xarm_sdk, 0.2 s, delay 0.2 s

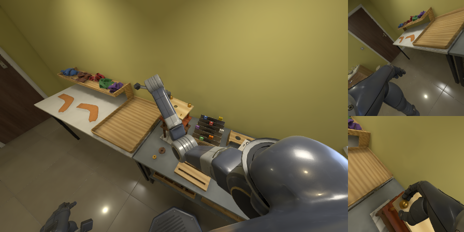R 643 -210 388, -1 0 -100, 79 -61 -1, 32, tips 15 23 125, 24 70 126, 7 70 126, -10 41 59, -21 40 54. L 296 295 254, 12 3 -99, -95 -28 -13, 96, tips 15 12 123, 21 -106 124, 4 -106 125, -13 -107 122, -28 -104 102. Base. Head -26 46. Camera 106 -35 861, 63 -30 -72, -44 -90 0
right.set_servo_cartesian([643.2, -209.5, 388.3, -179.6, 0.0, 52.7])
right.set_gripper_position(282)
right.move_thumb(15.1, 23.2, 124.5)
right.move_index(24.3, 69.6, 125.9)
right.move_middle(6.8, 70.5, 125.7)
right.move_ring(-9.9, 41.1, 58.8)
right.move_little(-21.2, 40.0, 53.7)
left.set_servo_cartesian([296.0, 295.0, 254.4, -172.6, -0.2, -73.5])
left.set_gripper_position(850)
left.move_thumb(15.1, 12.1, 123.1)
left.move_index(21.1, -105.7, 124.2)
left.move_middle(4.0, -106.2, 125.3)
left.move_ring(-12.5, -106.9, 121.6)
left.move_little(-28.1, -104.4, 102.2)
base.move(0.0, 0.0, 0.0)
head.move(-25.8, 45.7)

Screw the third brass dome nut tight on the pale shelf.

right.set_servo_cartesian([644.6, -210.5, 388.9, -179.7, -0.3, 99.2])
right.set_gripper_position(280)
right.move_thumb(15.0, 24.0, 124.6)
right.move_index(24.3, 70.3, 125.9)
right.move_middle(6.8, 70.3, 125.6)
right.move_ring(-9.9, 40.1, 64.2)
right.move_little(-21.7, 39.7, 58.0)
left.set_servo_cartesian([296.2, 294.7, 254.3, -172.5, -0.1, -73.5])
left.move_thumb(15.0, 12.0, 123.1)
base.move(0.1, 0.1, 0.0)
